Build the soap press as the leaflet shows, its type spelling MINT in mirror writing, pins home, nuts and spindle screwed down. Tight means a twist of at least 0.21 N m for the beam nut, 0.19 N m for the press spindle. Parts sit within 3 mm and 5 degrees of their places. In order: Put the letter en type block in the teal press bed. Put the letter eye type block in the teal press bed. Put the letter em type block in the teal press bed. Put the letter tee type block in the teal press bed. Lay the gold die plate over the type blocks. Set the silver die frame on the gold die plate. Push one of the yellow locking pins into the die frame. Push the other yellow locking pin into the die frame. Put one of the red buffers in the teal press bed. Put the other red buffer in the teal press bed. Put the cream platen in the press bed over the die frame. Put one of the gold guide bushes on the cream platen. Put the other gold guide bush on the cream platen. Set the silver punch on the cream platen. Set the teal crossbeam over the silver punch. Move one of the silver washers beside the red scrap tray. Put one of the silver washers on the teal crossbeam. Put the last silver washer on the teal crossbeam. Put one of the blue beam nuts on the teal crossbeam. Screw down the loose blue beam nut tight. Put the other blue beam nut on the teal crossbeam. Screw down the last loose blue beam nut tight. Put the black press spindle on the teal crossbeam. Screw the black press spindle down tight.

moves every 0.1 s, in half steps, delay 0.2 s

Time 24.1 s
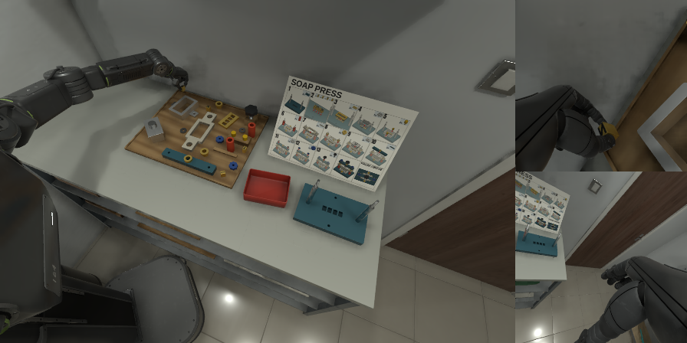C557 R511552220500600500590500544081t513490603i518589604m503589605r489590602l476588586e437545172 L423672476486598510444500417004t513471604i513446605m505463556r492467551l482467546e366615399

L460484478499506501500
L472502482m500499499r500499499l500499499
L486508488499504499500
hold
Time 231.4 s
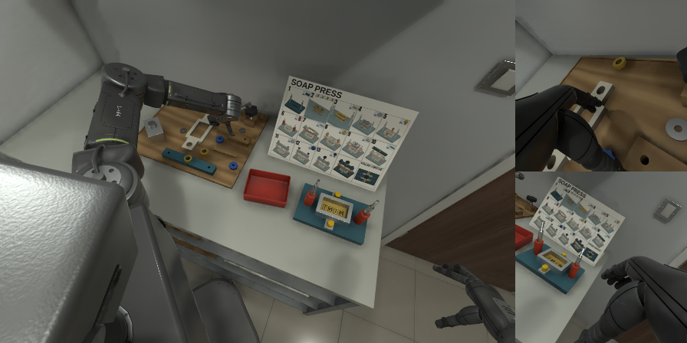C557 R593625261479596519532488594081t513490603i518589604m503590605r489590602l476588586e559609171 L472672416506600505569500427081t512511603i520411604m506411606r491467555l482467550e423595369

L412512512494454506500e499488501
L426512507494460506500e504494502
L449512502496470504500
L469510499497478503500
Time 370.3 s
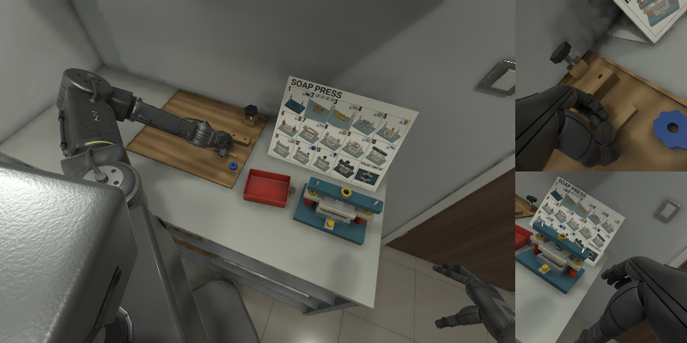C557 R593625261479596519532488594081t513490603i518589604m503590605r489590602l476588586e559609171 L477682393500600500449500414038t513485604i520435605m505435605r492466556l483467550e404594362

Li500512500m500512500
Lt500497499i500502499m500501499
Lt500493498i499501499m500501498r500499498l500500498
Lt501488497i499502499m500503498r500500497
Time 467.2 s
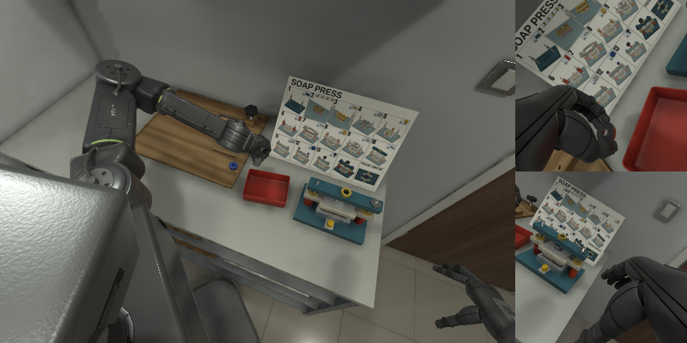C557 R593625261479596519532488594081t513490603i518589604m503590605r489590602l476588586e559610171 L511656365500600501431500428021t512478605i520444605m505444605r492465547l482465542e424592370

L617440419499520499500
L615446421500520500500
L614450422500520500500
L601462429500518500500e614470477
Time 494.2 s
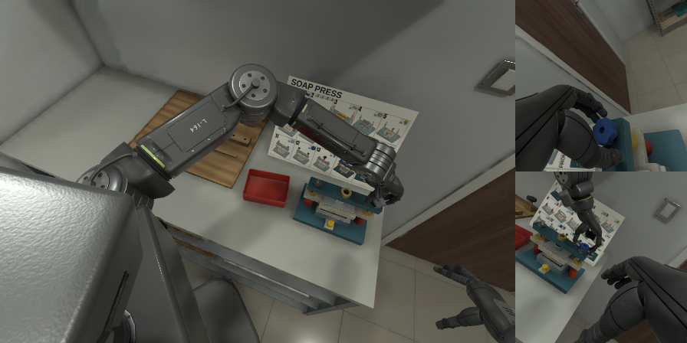C557 R593625261479596519532488594081t513490603i518589604m503590605r489590602l476588586e559610171 L589644322498600500402498481044t512489605i520432606m505433606r492466555l483467550e499578346

L499496501504344499500e572520387
L494498500504346499500t501499500i500501500m500502500e577516360
L493496496503380500500t501493500i500507500m500508500e561510373
L493494493503430500500t500488500i500512500m500513500e532504417
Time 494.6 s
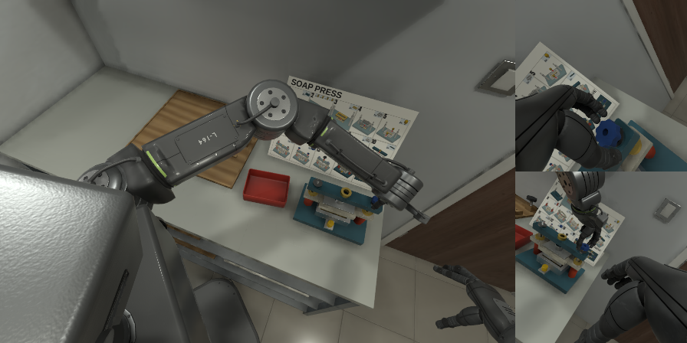C557 R593625261479596519532488594081t513490603i518589604m503590605r489590602l476588586e559610171 L590644323499600499446498416044t512489605i520432606m505433606r492466555l483467550e508577334

L493492496501502499500t500488500i500513500m500512500e502496496
L494496500500568500500t500493499i500507499m500507499e470488562
L493498501500614500500
L496498498500638500500t501486496i499507497m500508496r500500498l500500498e435500617
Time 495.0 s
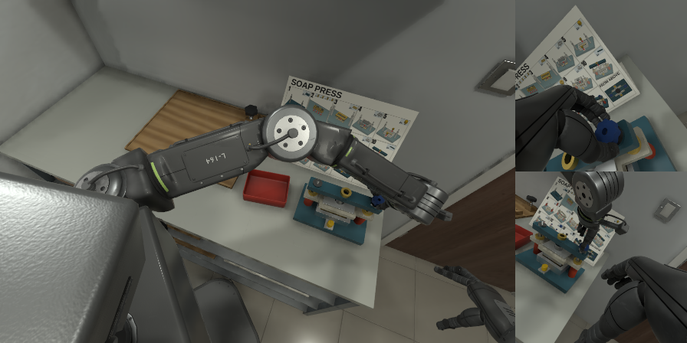C557 R594625261479596519532488594081t513490603i518589604m503590605r489590602l476588586e559610171 L590644322500600500476500403027t513482605i521441606m505442607r492466555l483467550e514577320

L496496496500648500500t501478493i498510497m500510495
L496496496499652499500t501478493i498511497r500500497l500500498
L494496497499650499500t500479494i498512497l500500498
L494496497497646497500t501481494m499512496r500500498
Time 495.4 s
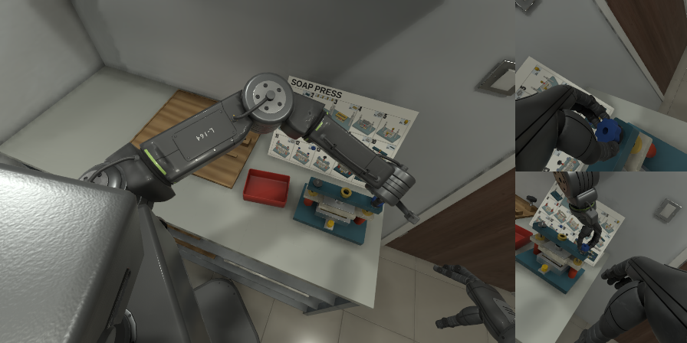C557 R593625261479596519532488594081t513490603i518589604m503590605r489590602l476588586e559610171 L590644323498600500419499442025t513480604i520441605m505443606r492466553l482467548e506576336

L496496498497640497500r500500498l501500498
L496496498499638496500m500513495r500500498
L496496501496640496500
L496496501497644497500r500500498l500500498e552578447
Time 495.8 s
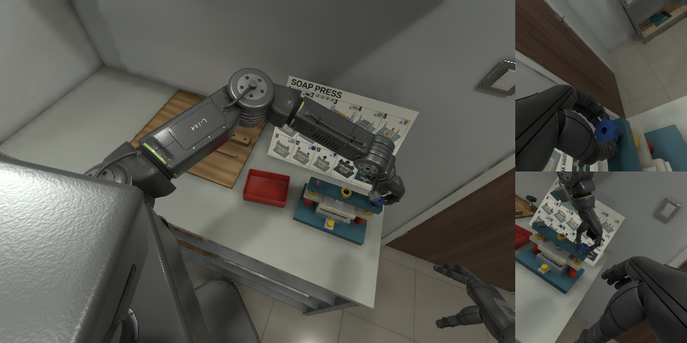C557 R594625261479596519532488594081t513490603i518589604m503590605r489590602l476588586e559610171 L590644322497600501401497515025t512479604i520441606m504442606r492467551l483467546e498582348

L496496498494632497500t501488497i499508498m500508497r500500499l500500499
L493496496t499498500i500501500m499501500r500500501l500500501
L493496496494528497500t498501500i500499500m499499500r500500501
L493496498497456497500t498501500i500498500m500498500e472482535
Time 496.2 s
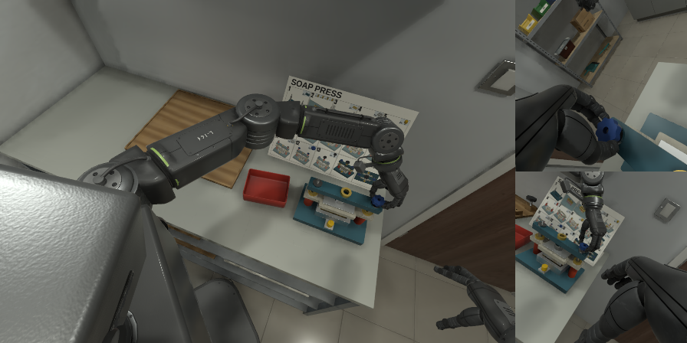C557 R594625261479596519532488594081t513490603i518589604m503590605r489590602l476588586e559610170 L590644323499600503436497577026t514480604i520440606m505442606r492467549l483467544e502594344

L493498501499404499500t499501500i500498500m500497500
L492498500499376499500t500502500i500497500m500497500
L492500497497366497500t500506500i500493500m500492500r500500501l500500501e475404521
L493498496496366496500t501507500i500492500r500500502l500500502e499394487
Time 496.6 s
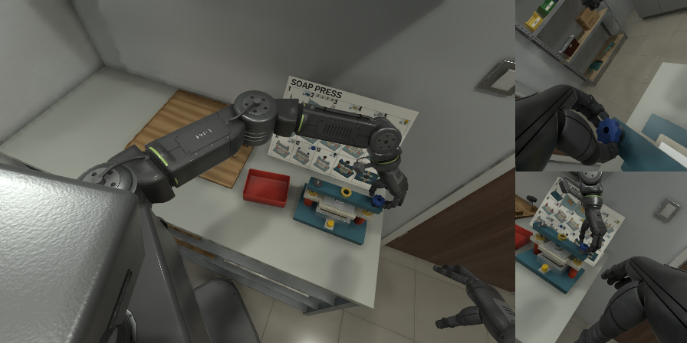C557 R593625261479596519532488594081t513490603i518589604m503590605r489590602l476588586e559610171 L590644323499600502422498562031t512482605i520438606m505439606r492467550l482467546e501593345

L496498496496368496500i500496500l500500503e518404461
L496498498497364497500r500500502
L499496501500358497500i500502500e545476437
L500496503502352496500m500501500r499500502l500500501e557510429
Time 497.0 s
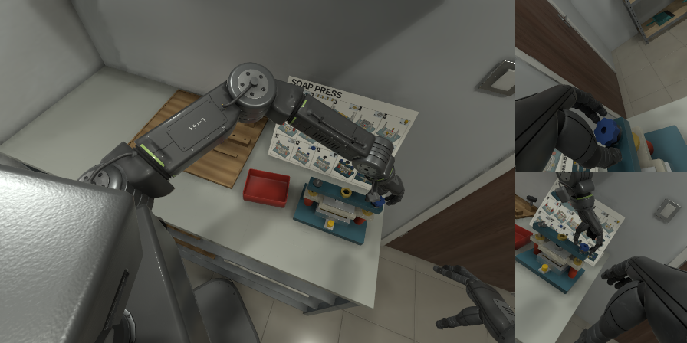C557 R593625261479596519532488594081t513490603i518589604m503590605r489590602l476588586e559610171 L589644322498600500400498496045t513489605i520431606m505432606r492467552l482467548e498578346

L500496503504348496500l500500501
L499496501503348497500e572530393
L496500498503350500500t500498500i500502500m500503500r500499501e574526363
L494498494503386500500t500493500i500508500m500508500
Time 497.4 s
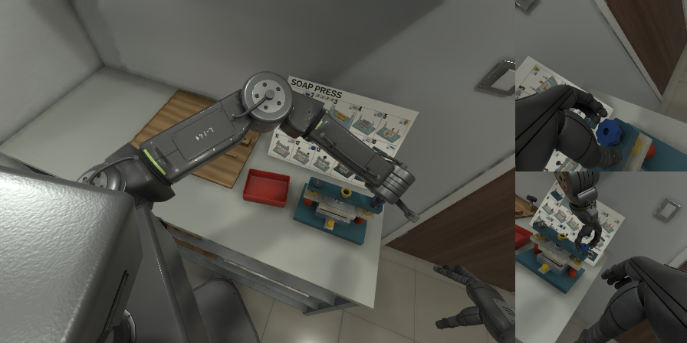C557 R593625261479596519532488594081t513490603i518589604m503590605r489590602l476588586e559610171 L590644323499600499432499427044t513489605i520432606m505432606r492467554l482467550e505575337

L493496493503438500500t500488500i500513500m500513500
L493496496501510499500t500488500i500512500m500512500r500500501
L493500501500572500500t500493500m500507499e469486566
L493500501500616500500t500494498i499504498m500505497
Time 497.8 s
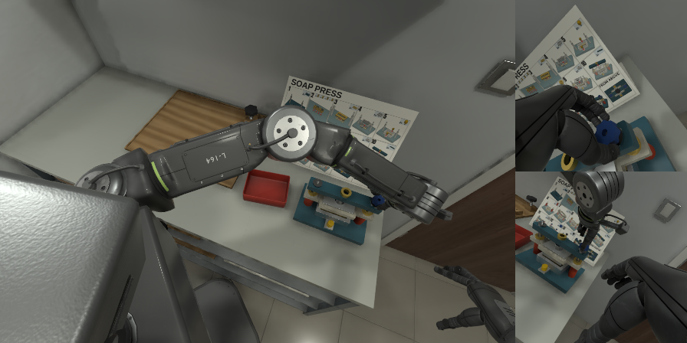C557 R594625261479596519532488594081t513490603i518589604m503590605r489590602l476588586e559610171 L590644322500600500481500402028t513482605i520442606m505441606r492466555l482467550e514578320

L493500498500640500500t500485496i499507497m500507496r500500498l500500498e435506620
L494498497500648500500t500477492i498510496m500509495
L494496497499652499500t499479493r500500497l501500498
L493496498499648499500t499481494i498512497m500511496l501499498e441532581
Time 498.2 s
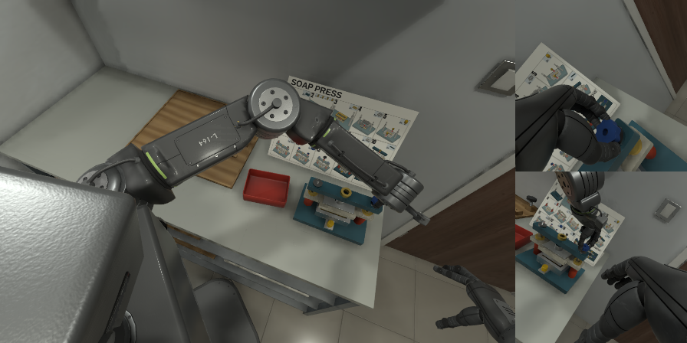C557 R593625261479596519532488594081t513490603i518589604m503590605r489590602l476588586e559610171 L590644322499600500431499428026t515481605i520442605m505443605r492466555l482467549e508575332

L494496500499646499500r500500498
L494496500499642496500t499483495r500500498l500500498
L496496501497638497500
L494496503496640496500r500500498l500500498
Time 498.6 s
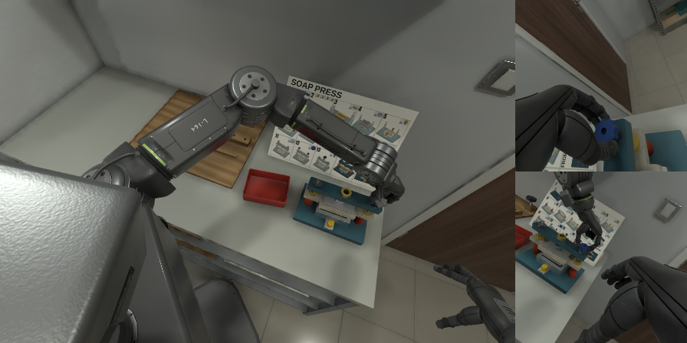C557 R594625261479596519532488594081t513490603i518589604m503590605r489590602l476588586e559610171 L590644322497600501400497499026t513479604i520441606m505441606r492466552l482466547e499579346

L496496504496644498500
L494498503494628497500t500490498i499507499m500507498e563554421
L494498500t499499500i500501500m500501500r500500501l500500501
L493498501494522497500t498501500i500499500m500499500
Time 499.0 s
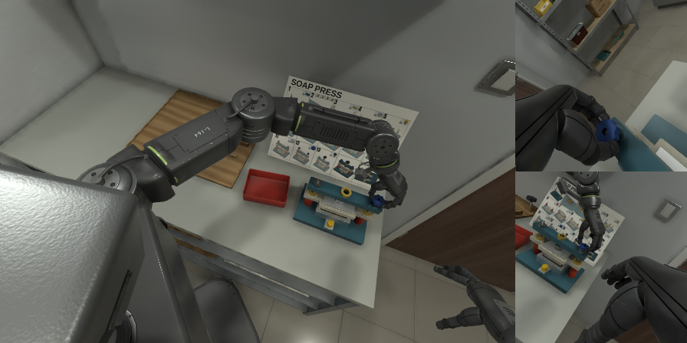C557 R593625261479596519532488594081t513490603i518589604m503590605r489590602l476588586e559610170 L590644322498600503426496567026t514480604i520442606m505442606r492466550l482466545e500592347

L494498503497450497500t499501500m500498500
Re501502504 L494498503499400499500t499501500i500498500m500497500e449454560
L493498498499376499500t499502500i499498500m500498500
L493498496497370497500t499507500i499493499m500493499r500500502l500500501
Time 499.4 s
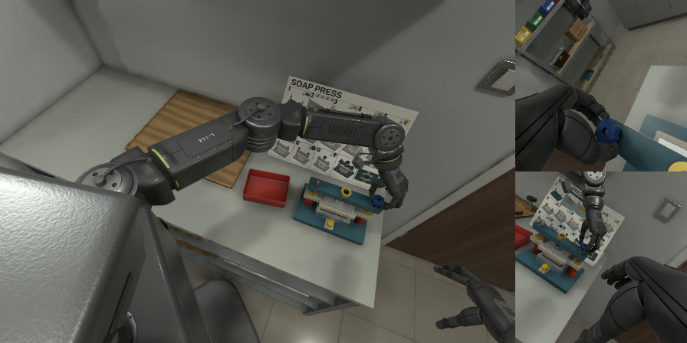C557 R593625261479596519532488594081t513490603i518589604m503590605r489590602l476588586e559610171 L590644323499600502432498573030t513482604i521439606m505439606r492466551l482466546e503595342

L494498494496370496500i499493499l500501502
L496498496497370494500t500505500i500495499l500501503
L497496497499364496500i500499500m500499500r500500502l500501503
L497496500502358496500e545474437
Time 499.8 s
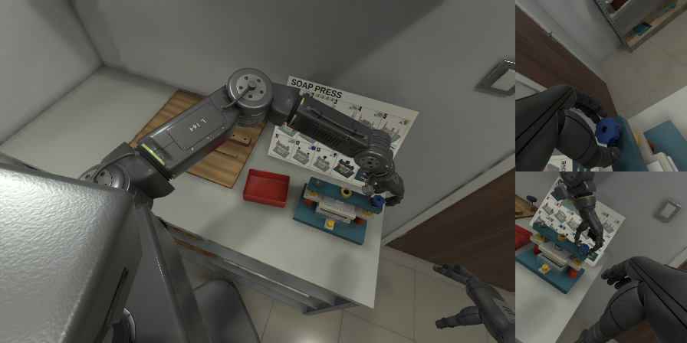C557 R593625261479596519532488594081t513490603i518589604m503590605r489590602l476588586e559610171 L590644322498600501401498513043t512488604i520432605m505432605r492466552l482467547e498582348

L499494501502352496500i500501500r500500502e557508429
L499494501503348497500e564524414
L499496501503348497500e571526391
L496500498503350500500t500498500i500502500m500502500e574520360
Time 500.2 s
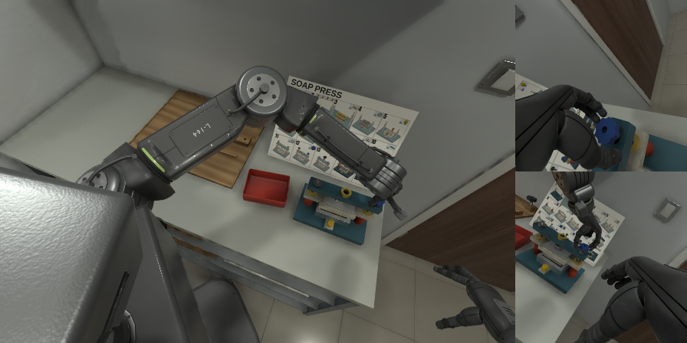C557 R593625261479596519532488594081t513490603i518589604m503590605r489590602l476588586e559610171 L589644322499600499419498442044t513489604i520432605m505432605r492467555l482468550e503575340

L494498497503388500500t500492500i500507500m500507500
L494494494t500488500i500512500m500512500
L494494494503474500500t500489500i500512500m500512500
Lt500500499i500499500m500499500
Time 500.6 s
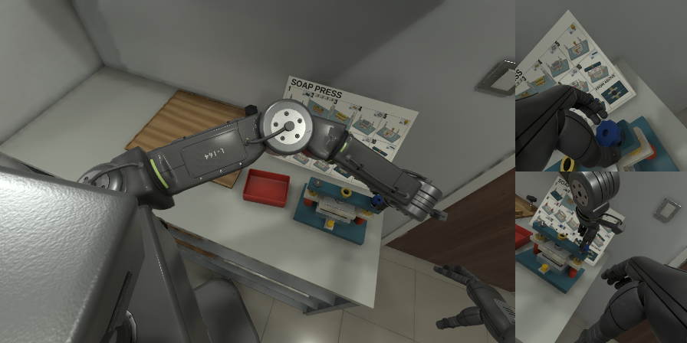C557 R594625261479596519532488594081t513490603i518589604m503590605r489590602l476588586e559610171 L590644323500600499477499403036t513485605i520437605m505437605r492466555l482468550e513577323

Lt501494498i499500499m500500498r500500499
L494498500500500500500t502485496i499505498m500504497r500500498l501499498
Lt502481495i499508498m499507497r500500497
hold
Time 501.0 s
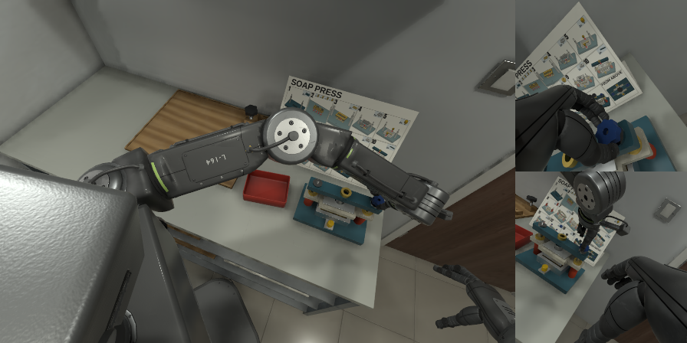C557 R593625261479596519532488594081t513490603i518589604m503590605r489590602l476588586e559610171 L590644322500600500484500401028t513481604i520440605m505441604r492466555l482468550e515578319

L497498503500502500500t501481495i499511498m500509498r500500498l500500498
L497498503500536500500r500500498e485498536
L499498501500580500500r500500498l500500498
L497498500497618500500t502480494r500500498l500499498
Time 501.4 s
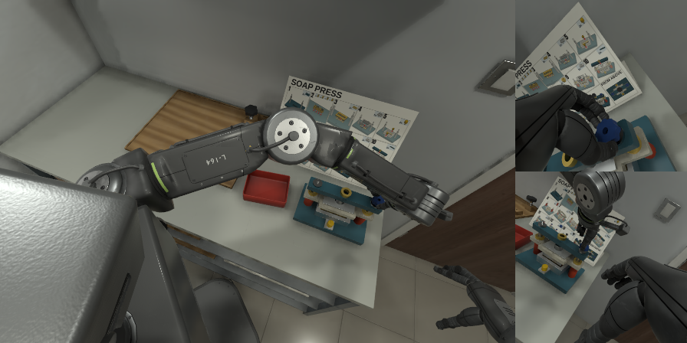C557 R593625261479596519532488594081t513490603i518589604m503590605r489590602l476588586e559610171 L590644322500600500483500402026t513480604i520441605m505442604r492466552l482467547e515578319

L499498499497640500500e432508623
L497498497497648500500r500499498l500499498
L497498497499652499500
L497498497500650497500
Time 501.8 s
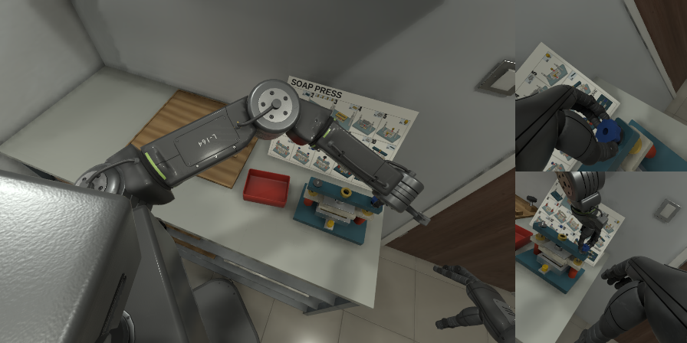C557 R593625261479596519532488594081t513490603i518589604m503590605r489590602l476588586e559610171 L590644322498600500431499428026t513480604i520441605m505443605r492466549l482466545e508575332

L497498497499646496500
L497498497499642496500r499499499l500499499
L499498499497640497500
L497498500497640497500
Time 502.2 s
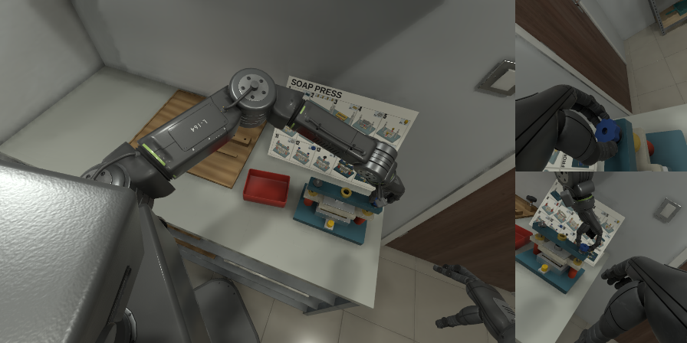C557 R593625261479596519532488594081t513490603i518589604m503590605r489590602l476588586e559610171 L590644322497600501400497499025t512479604i520441605m505442605r492466548l482465543e499581347

L497498500496644498500e552570439
L497498497494626497500t501489498i499506499m500505499
L496498496493584496500t499499500i500501500m500501500
L496498496496522496500t498501500i500499500m500499500
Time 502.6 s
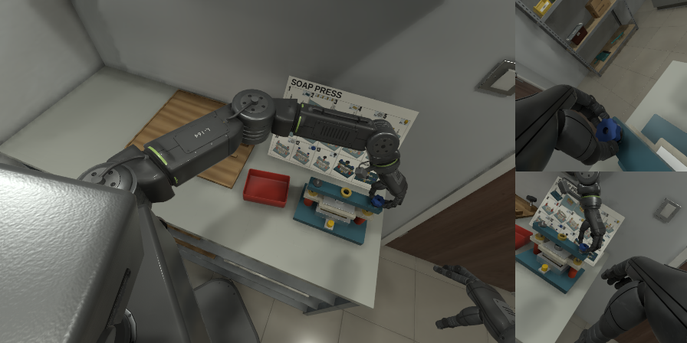C557 R593625261479596519532488594081t513490603i518589604m503590605r489590602l476588586e559610171 L590644323497600503426496567026t514479604i520440606m505442605r491465547l482465543e500593346

L494500497500452497500t498501500i500498500m500498500e466482540
L494498500501400499500t499501500i500497500m500497500
L493498498500374497500t500501500i500497500m500497500
L493498496497366497500t500506500i500493500m500492500r500501502l500502502
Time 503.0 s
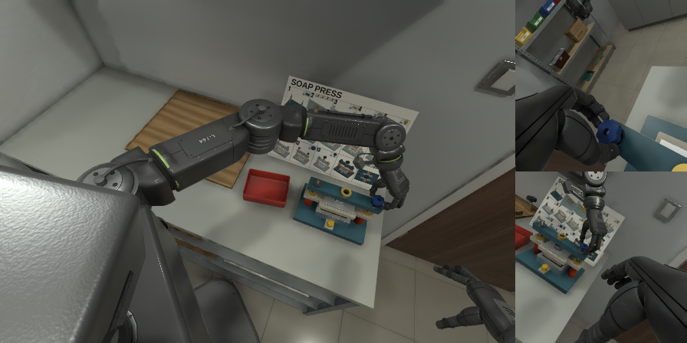C557 R593625261479596519532488594081t513490603i518589604m503590605r489590602l476588586e559610171 L590644322499600501432498574030t512483605i520439606m505441605r491465547l482465543e504595342

L494498494496364496500i500495500r500501505l500501502e496400490
L496498496496364496500t500505500l501502505e519410462
L496498498499360496500l501501503
L497496500502354496500r500500502e550476433
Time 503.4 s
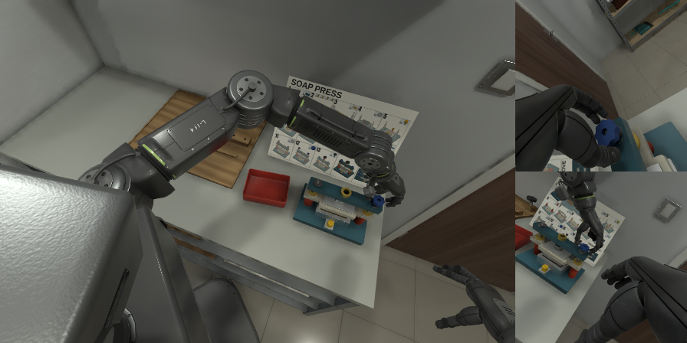C557 R593625261479596519532488594081t513490603i518589604m503590605r489590602l476588586e559610171 L590644322498600501401498511042t512488605i520433606m505433605r491466550l481466545e498583348

L499494501503350497500r500500502l500500501
L499494501503348497500
L499496501504346499500r500500502l500500501e574530383
L494500500504354499500t500497500i500503500m500503500l500500502e570518362
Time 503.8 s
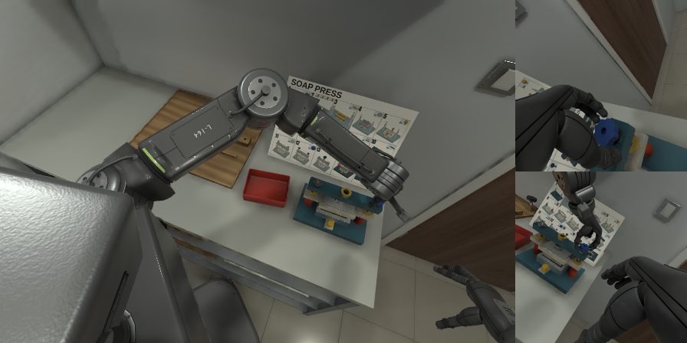C557 R593625261479596519532488594081t513490603i518589604m503590605r489590602l476588586e559610171 L590644322498600499421498439044t512489605i520433606m505432605r491466553l482467548e504575339

L493498496503396500500t500491500i500509500m500508500
L494494494503452500500t500488500i500512500m500512500
L494494497503524500500t500488500m500512500e493494515
L496498501500584500500t501500500i499502500m500502500
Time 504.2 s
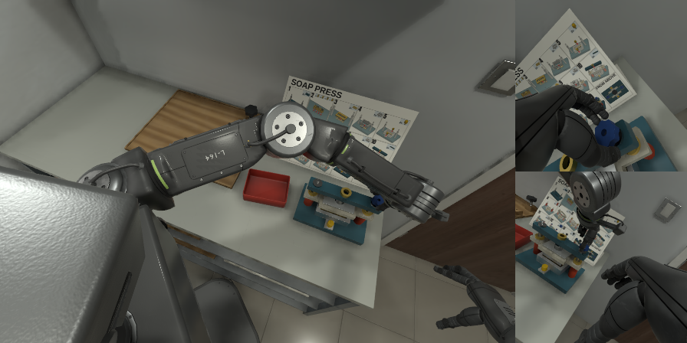C557 R594625261479596519532488594081t513490603i518589604m503590605r489590602l476588586e559610171 L590644322500600499479499402033t512484605i520439606m505438605r491466555l482467550e514578322

L494498500500622500500t501493498i499506498m500503498e444494612
L496498498499642499500t501484495i498509497m500505497r500500498l501500498
L494496497499648499500t501477493i499511497m500508497
L496496498499650499500t500479494r500500498
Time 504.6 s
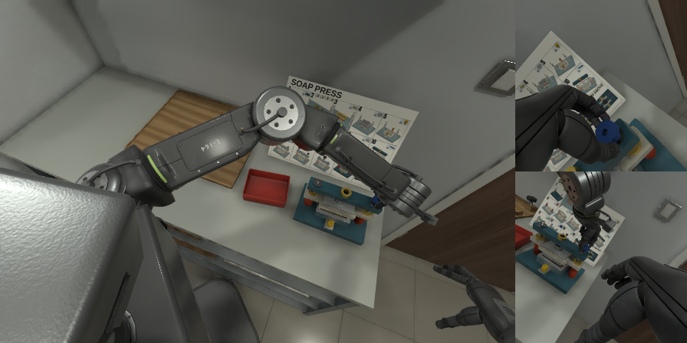C557 R593625261479596519532488594081t513490603i518589604m503590605r489590602l476588586e559610171 L590644322499600500442499418027t514481605i520442606m505442605r491466555l482467550e510576328

L496496498499648499500t500479494i499512497m500509497r500500498l501500498
L496496498500644497500i498513497m500510497r500500498
L497496500499640496500r500500498l500500498
L496496501499638496500
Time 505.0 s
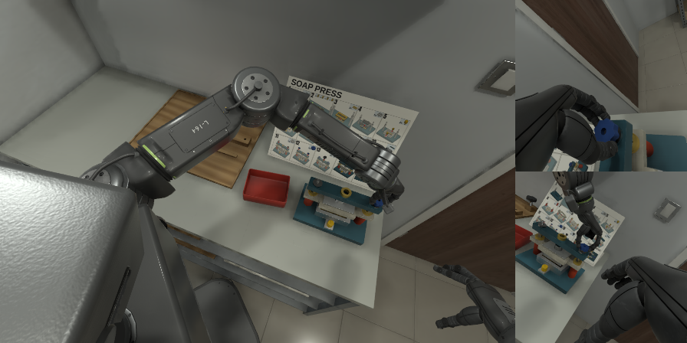C557 R593625261479596519532488594081t513490603i518589604m503590605r489590602l476588586e559610171 L590644322497600500401497484025t512479604i521442606m505441605r491466552l483467547e500579344

L497496503497640497500t504480494m500511496r500500498l500500498
L497496503496644498500t503481494i498512496e560570432
L497498500494620497500t500491498i499506499m500505499
L494496497493576496500t497500500i500501500m500499500r500500501l500500501
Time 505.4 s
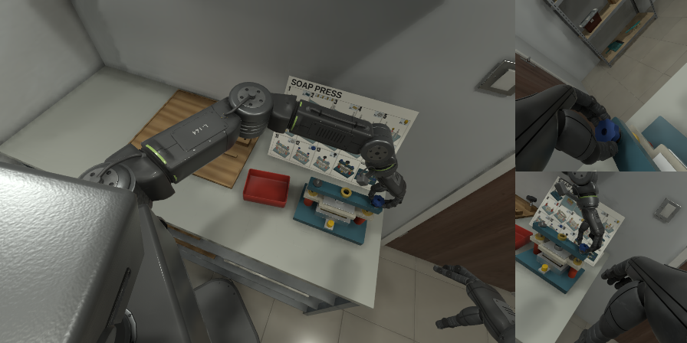C557 R593625261479596519532488594081t513490603i518589604m503590605r489590602l476588586e559610171 L590644322498600503416497555025t513480605i521442606m505442605r492466550l482467545e498590348

L496496498496506496500t497501500i500499500m500498500
Re501504504 L494498500499438499500t497501500i500498500m500497500e465476544
L496498501500392500500t498500499i500497500m500497500
L493500498499370499500t499502499i500497499m500496500
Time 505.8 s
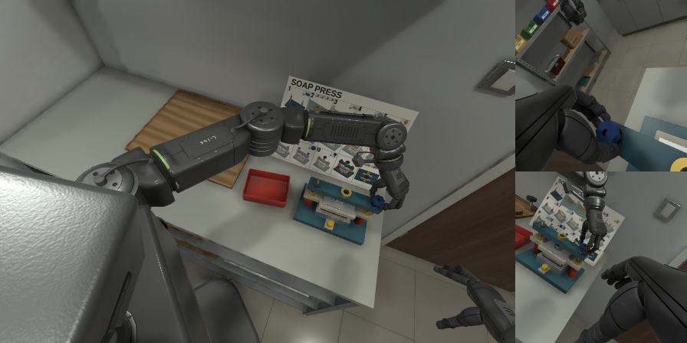C557 R594625261479596519532488594081t513490603i518589604m503590605r489590602l476588586e559610171 L590644322500600501440499580029t512482605i521441606m505440605r492466551l482467545e505596340

L493500496497366497500t501507500i499491499m500492500r500500502l500500501
L493498496499368496500i499493499m500494500r500500503l500500503e503396480
L496498496499368496500i499496500m500497500e522408454
L497496500499362496500r500500502l501500503
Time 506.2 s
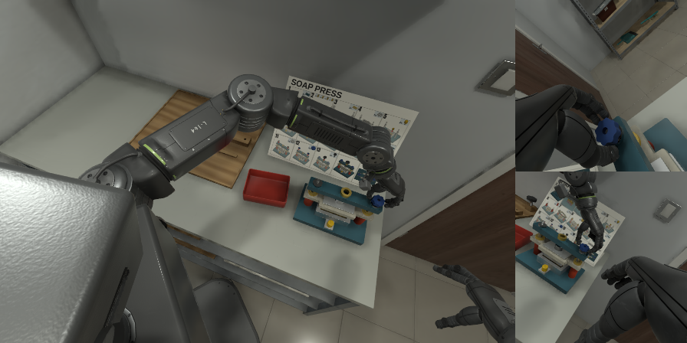C557 R593625261479596519532488594081t513490603i518589604m503590605r489590602l476588586e559611171 L590644322498600502403498525040t511486604i521434605m505434605r492466552l482467546e498586348

L499496501502356496500r500500502e548490437
L500496503502350496500t501500500
L500496503503348497500e566532410
L499498501504346499500e574532380
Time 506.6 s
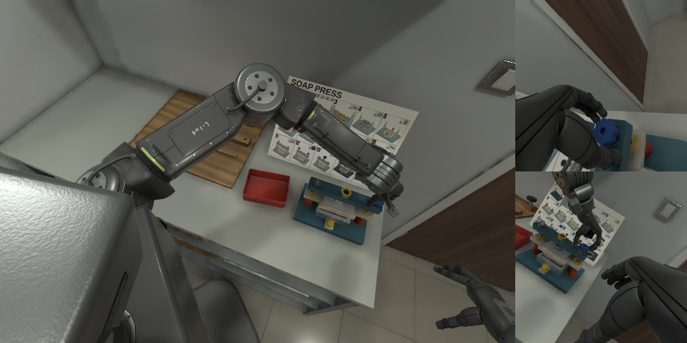C557 R593625261479596519532488594081t513490603i518589604m503590605r489590602l476588586e559610171 L590645322498600499411498454044t512489605i520432605m505432605r492466555l482467550e502574341

L494498497503358500500t500497500i500503500m500503500e571522363
L494496494503400500500t500491500i500509500m500509500
L494494494503458500500t500488500i500512500m500512500
L494496497503530500500t500488500i500512500m500512500e490492521
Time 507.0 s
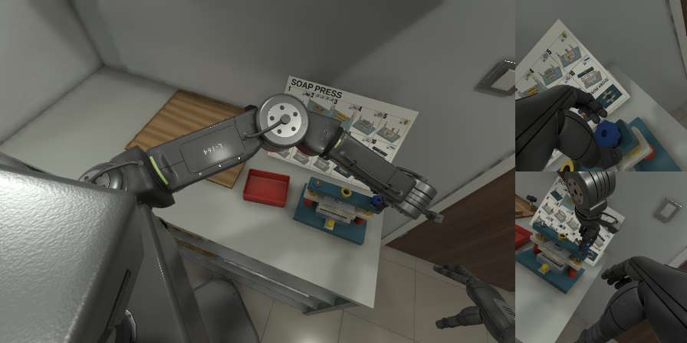C557 R594625261479596519532488594081t513490603i518589604m503590605r489590602l476588586e559610171 L590645323499600499470499405041t513488605i520434605m505434605r492466555l482467550e512578326

L493498501500588500500t500498499i500501499m500501499
L494498500500626500500t500490497i499503498m500504497r500500498l500500499e442492613
L493498498500644500500t501481494i498506497m500507496l500500498
L494496497499650499500t500479494i499508498r500500497
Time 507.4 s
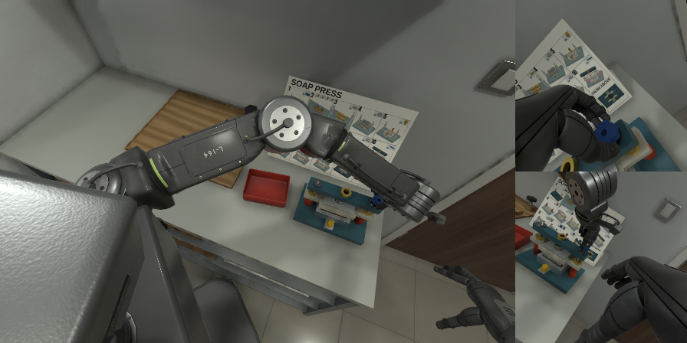C557 R593625261479596519532488594081t513490603i518589604m503590605r489590602l476588586e559610171 L590644322499600500457500410028t514482605i520442605m505441605r492466555l482467550e512577324

L496496498499650499500t500480494i499510498m500509497l501500498
L496496498499648499500r500500498l501500498
L497496500497644497500m500510497r500500498
L497494500499640496500r500500498l500500498
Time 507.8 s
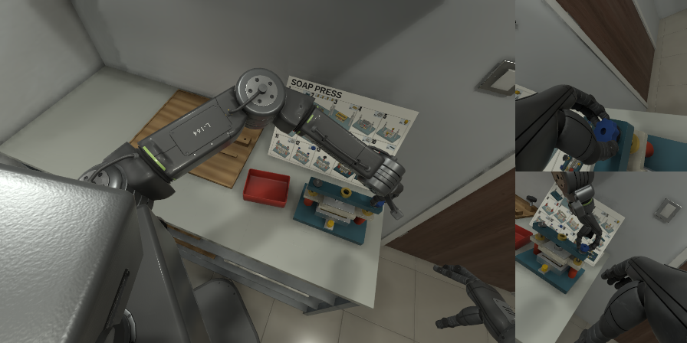C557 R593625261479596519532488594081t513490603i518589604m503590605r489590602l476588586e559610171 L590645322498600500406498467026t513479604i520441605m505441605r492466552l483467547e502577341

L497494503497638494500
L498496504497638497500r500500498l500500498
L500498503497642497500t501482495e561568428
L497498500494616497500t500491498i499505499m500504499
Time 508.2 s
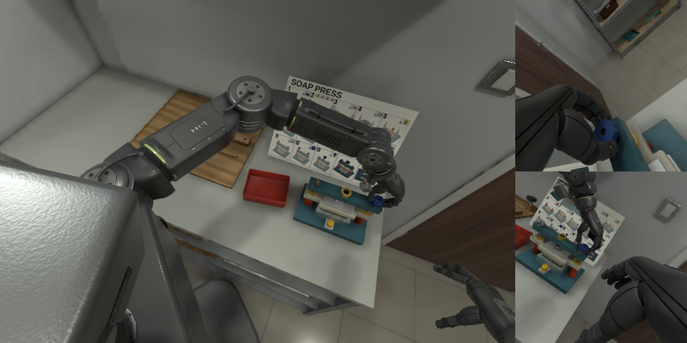C557 R593625261479596519532488594081t513490603i518589604m503590605r489590602l476588586e559610171 L590644322498600502408497540026t513479604i520442605m505441605r492467550l482467545e498587349

L496496496493572496500t498500500i500501500m500499500r500500501l500500501
Lt497501500i500499500m500498500
L496498498499510499500t497501500i500498500m500497500
L494498500t498500499i500497500m500497500
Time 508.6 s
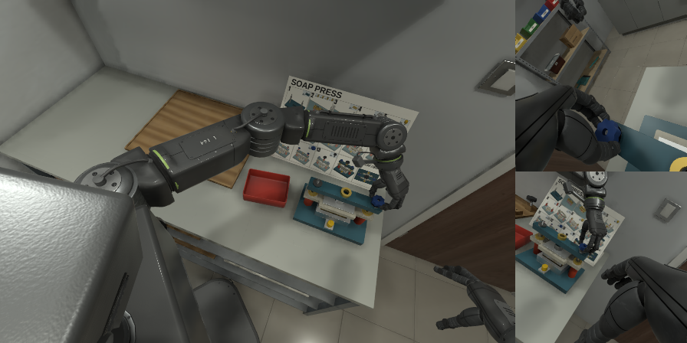C557 R594625261479596519532488594081t513490603i518589604m503590605r489590602l476588586e559610171 L590644322500600500444500583028t515482605i520441605m505441605r492467550l482467545e505596340

Lt499502499i500496500m500496500
Lt500508499i500494500m500494500r500500502l500500501
Lt500507500i500495500r500500503l500500503
Lt500504500i499496500
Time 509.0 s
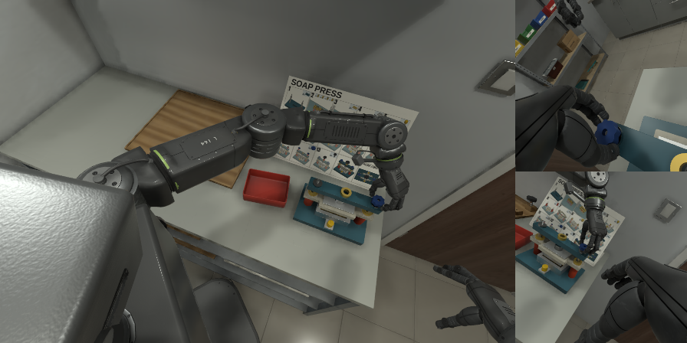C557 R593625261479596519532488594081t513490603i518589604m503590605r489590602l476588586e559610171 L590644322500600500446500584034t512484604i521437605m505437605r492467550l482467545e506596339

Lr500499503l500500502
L494498500500502500500l500500501
L497498500500492500500r500500502l500500501
L497498500501450499500l500500501
L497498500503406500500l500500501e449460565
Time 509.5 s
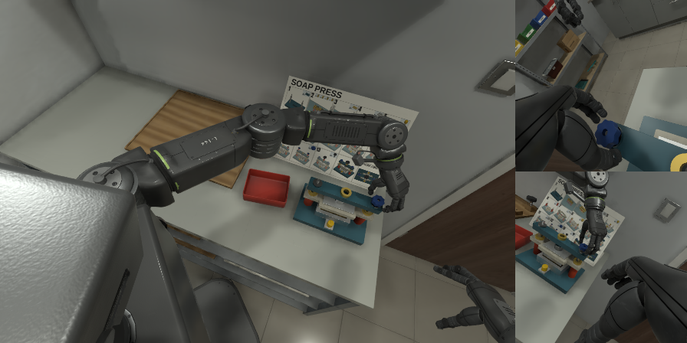C557 R593625261479596519532488594081t513490603i518589604m503590605r489590602l476588586e559610171 L590644322500600500446500584044t512489604i520433605m505433605r492466554l482467548e506596339

L494498500499378499500
L492496497497370497500e465408533
L492498497496368496500
L492498497496368496500e508418479
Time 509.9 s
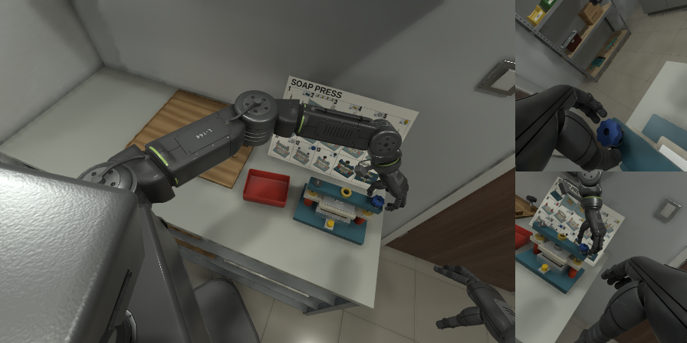C557 R593625261479596519532488594081t513490603i518589604m503590605r489590602l476588586e559610171 L591644322498600503419497559044t512489604i520432605m505433605r492467555l482467550e500591346

L496498498499364496500e526444458
L499496499499358496500
L501496501502352496500e555496428
L500496503503348494500
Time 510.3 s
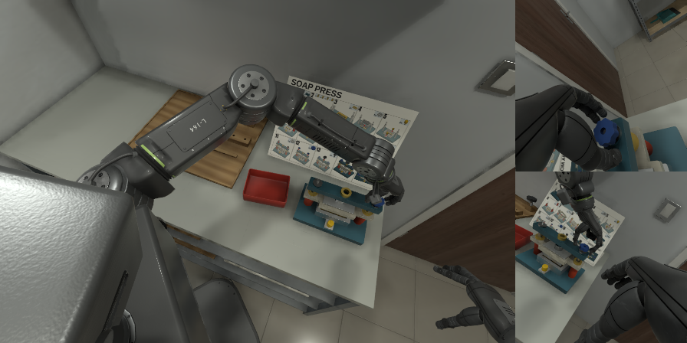C557 R593625261479596519532488594081t513490603i518589604m503590605r489590602l476588586e559610171 L589645322497600500400498492044t512489604i520432605m505433605r492467555l482467550e499578345

L499496501503346497500e575522390
L496500501503344500500e577520360
L494498497503376500500t500494500i500506500m500506500e564512367
Lt500488500i500512500m500511500
